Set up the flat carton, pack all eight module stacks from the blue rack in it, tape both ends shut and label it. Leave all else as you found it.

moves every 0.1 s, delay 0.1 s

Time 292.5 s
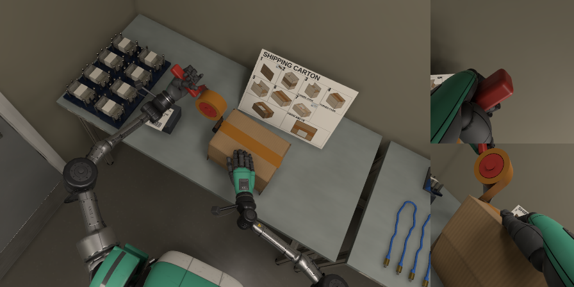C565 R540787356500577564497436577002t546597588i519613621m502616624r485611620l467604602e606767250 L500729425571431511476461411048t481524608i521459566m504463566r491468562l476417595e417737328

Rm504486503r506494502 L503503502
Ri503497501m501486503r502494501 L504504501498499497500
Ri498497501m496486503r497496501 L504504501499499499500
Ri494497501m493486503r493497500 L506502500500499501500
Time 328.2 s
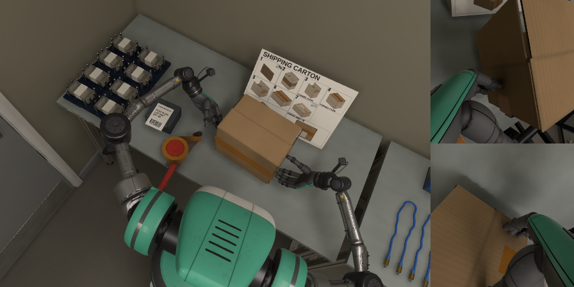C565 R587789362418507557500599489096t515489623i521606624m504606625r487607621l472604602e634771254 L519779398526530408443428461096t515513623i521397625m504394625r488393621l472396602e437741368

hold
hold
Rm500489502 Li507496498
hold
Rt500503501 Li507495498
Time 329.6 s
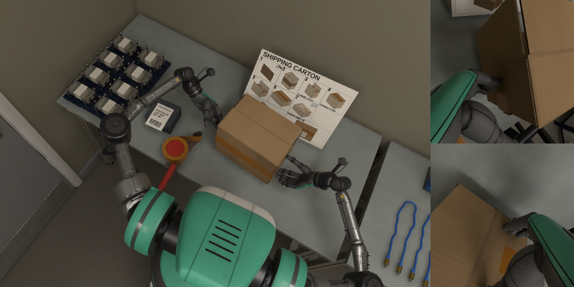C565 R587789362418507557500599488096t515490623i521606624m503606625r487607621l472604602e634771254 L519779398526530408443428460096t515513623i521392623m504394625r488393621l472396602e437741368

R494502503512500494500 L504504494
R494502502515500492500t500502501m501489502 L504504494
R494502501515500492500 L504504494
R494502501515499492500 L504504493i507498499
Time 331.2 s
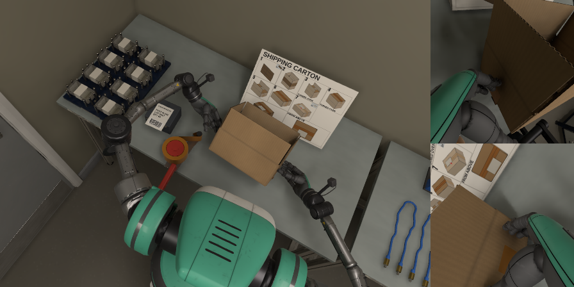C565 R588795362421506561546570554096t516490623i521606624m504606625r487607621l472604602e634767237 L519786397526530408443428461096t515513623i521393623m504394625r488393621l472396602e437743368

R493504501516499492500 L503506495
R492506501516498492500t499502501 L504507495
R492507501515498492500 L504508495e504501502
R492507501515498492500t499501500 L505509495i508496498
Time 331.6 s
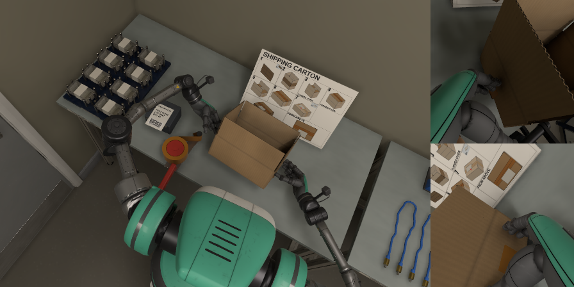C565 R587798361421505561556548568096t515491623i521606624m504607626r487607621l472604602e632771234 L519790397526530408443428461096t515513623i521392623m504394625r488393621l472396602e437744368

R492509500516498492500t500501500m501490501 L505510495
R492511500516498492500 L504512495
R491512500515498493500 L504513495i509495498
R492510500512498494500 L504512495
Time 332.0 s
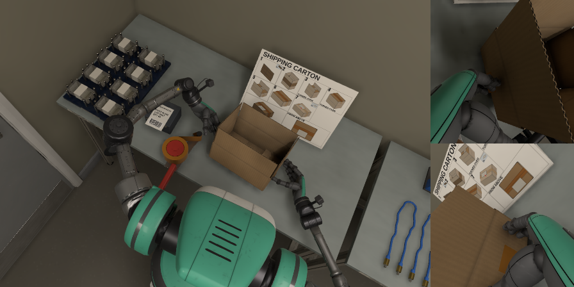C565 R587803361422503562560526575096t515491623i521606624m504606625r487607621l472604602e626780232 L519795397526530408443427461096t515513623i521392623m504394625r488393621l472396602e437745369

R492507500509499496500 L504509495
R492503501506498498500 L504505496i509496498
Rt503502501m499490502 Li509497498
Li509498498
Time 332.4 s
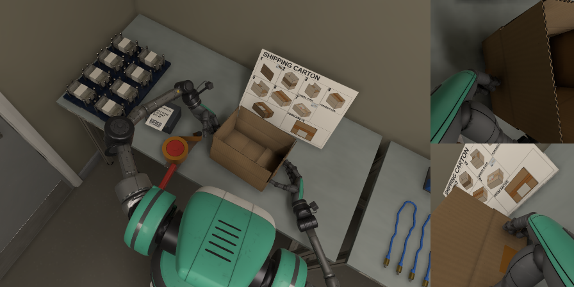C565 R587806361422502562562513577096t513490623i521606624m505606625r487607621l472604602e622786231 L519798397526530408443428461096t515513623i521391623m504394625r488393621l472396602e438747369

R493498501
Rt504502500m499490502
hold
Rm499490502
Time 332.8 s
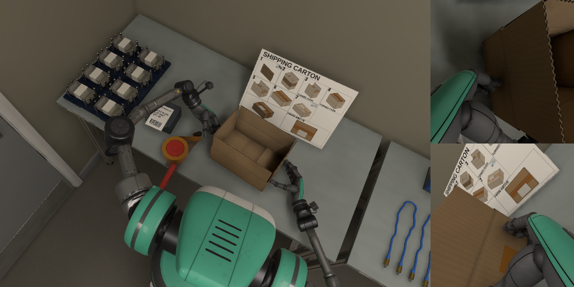C565 R587806361422502562562513577096t515490623i521606624m505606625r487607621l472604602e622786231 L519798397526530408443428461096t515513623i521393624m504394625r488393621l472396602e438747369

hold
Rt503501501
Rm499490502
hold
hold
Li508495497
hold
Rt502501500
hold
hold
Li508495497
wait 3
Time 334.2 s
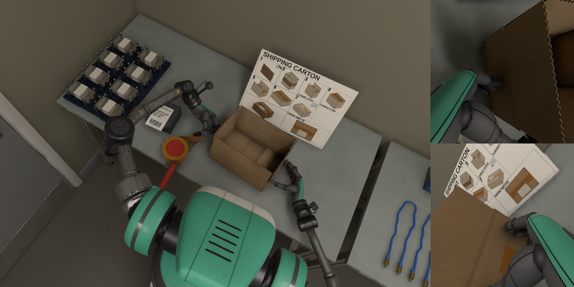C565 R587806361422502562562513577096t516491623i521606624m504606625r487607621l472604602e622786231 L519798397526530408443428461096t515513623i521392623m504394625r488393621l472396602e438747369

Rm500491502
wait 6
Li507494497
hold
hold
hold
Rm499492502
hold
Rt502501500 Li508494497
hold
hold
R493499501m500491502 L504501495
R494501501 L504502495
R494503501501498501500 L504504496
R494504501 L504504497
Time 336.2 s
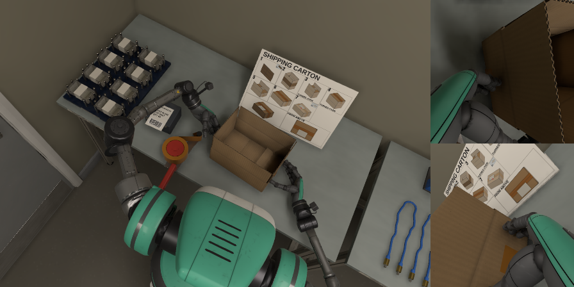C565 R587807361422502562562513578096t515491622i521606624m504607625r487607621l472604602e622786231 L519798396526530408443428461096t515513623i521392623m504394625r488393621l472396602e438747369

R495504500e503499504 L502504498
R496503500 L500504498
R497501499 L498503500i506493496
R499500497t500500501 L496501502
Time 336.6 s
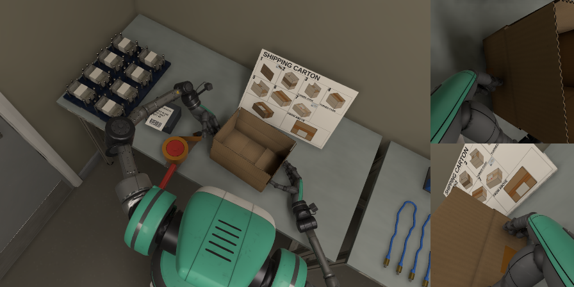C565 R587808360422501562562512578096t517491623i521606624m505606626r487607621l472604602e622787231 L518800397525529408442428461096t515513623i525393624m504394625r488393621l472396602e438748369

R504498495499498502500t498497501m499493501 L493498505
R508495493498499502500m499497500 L490495506
R509494493m500505499 L490494506i496500500
R506496494m500507499 L493495504500500500500i494503501
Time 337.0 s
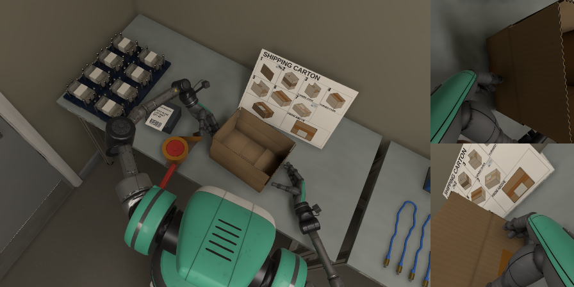C565 R589808359421500561561514578096t516488623i521606624m503598627r487607621l472604602e624783230 L516799398524528407441428463096t515513623i528390623m504394625r488393621l472396602e438748369

R504498497m501507499 L496497502i494503501
R502499499499500500500 Li497501500
hold
hold
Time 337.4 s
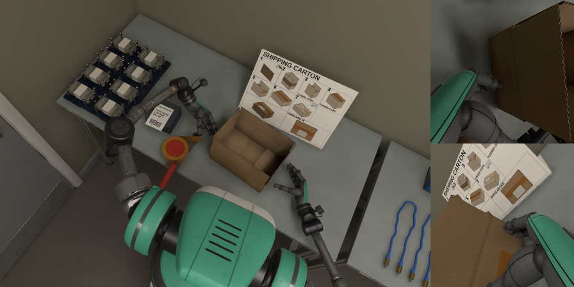C565 R591807357421501561561515578096t515488623i521606624m504606626r487607621l472604602e626780229 L514798400524528407441428463096t515513623i521397625m504394625r488393621l472396602e438748369

Li500497499
hold
R501496499t500504501i500495501m500495499r500495500l500497502 L500497500t500495501i500503500m500505500r500505500l500503502
R505489496 L499492501
R507482495500499498500t500507501i500495501m500495500r500495500 L498485501t500495501i500503500r500505500l500503502
R508477497498499494500t500506500i500494500m500494500r500495500 L498480501t500493501i500498499m500505500r500505500l500504502e497490499
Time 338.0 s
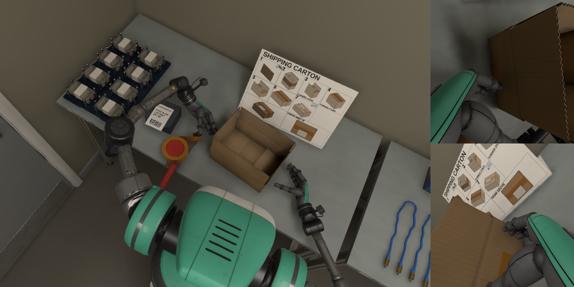C565 R592805357421501561561516578095t515491624i521601625m504602625r488603622l472602603e627778229 L513797400524528407441428463094t515509624i521402627m504398625r488397622l472398603e438748369

R508475502497499490500t500505500m500494500r500495500 L498478500t500493500i500496498r500505500
R509476508496499487500t500505500i500496500m500495500r500495500l500502499 L498478501i500495498m500505500r500505500l500503502
R509477511495499484500t500506500i500496500m500494500r500495500l500503498 L498477501t500496500i500491498m500505500r500505500
R507478511495499483500i500495500m500494500r500495500 L498477501t500494500m500505500r500505500l500502501
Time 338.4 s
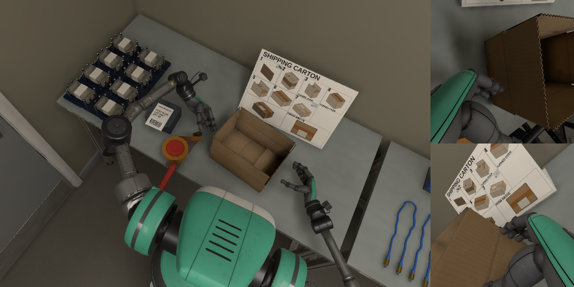C565 R595796357421514560561511578082t515498624i521595625m504596625r488597621l472602604e631768229 L513788400525529407442428462082t515501624i521405627m504403625r488403621l472402605e436744368

R506478510495499483500t500505500m500495500r500495500 L499477500t500494500m500505500r500505500l500505502
R506478509496499484500t500505500i500495500m500495500r500495500 L499477501t500495500m500505500r500505500l500505502
R505479508496499484500t500505500i500495500m500495500r500495500 L498477501t500495500m500505500r500505500
R503479507496499483500t500505500i500495500m500495500r500495500 L498477501t500495500m500505500r500505500l500505501
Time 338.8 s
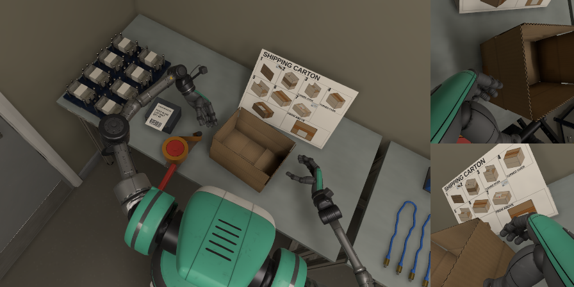C565 R598789361425534557562503579071t515504624i521590625m504590625r488591621l472604602e635758233 L512780400524529407442428462077t515495624i521398626m504408625r488408621l472406607e436742368

R502479507496498483500t500505500i500495500m500495500r500495500 L497477501m500505500r500505500l500507501
R501479507496498483500t500504500i500495500m500495500r500495500 L497477503t500496500m500505500r500505500e502490500
R500480506495497484500t500504500i500495500m500495500r500495500 L498480502t500496500m500505500r500505500l500505500
R498480505495496484500t500504500i500495500m500495500r500495500 L499483502t500496500m500505500r500505500l500505500
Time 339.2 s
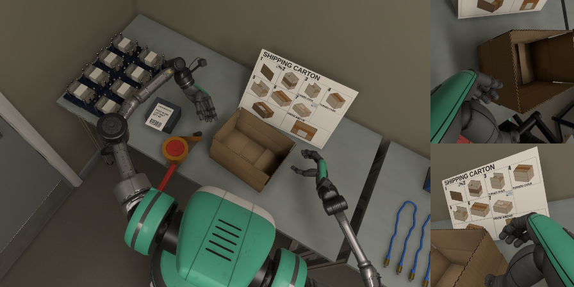C565 R600781364435554553560493580059t515510624i521584625m504584625r488585621l472604602e637756237 L511771401524529407442428462069t515491624i521398625m504414625r488415621l472414609e435739368

R496483504495496484500t500504500i500495500m500495500r500495500 L499489500t500497500m500505500r500505500
R492484505495495485500t500503500i500495500m500495500r500495500 Lt500497500m500505500r500505500l500505500
R489485505494495485500t500503500i500495500m500495500r500495500 L500499500t500497500m500505500r500505500l500505500
R488486504494494485500t500503500i500495500m499496500r500495500 Lt500497500m500505500r500505500l500505500
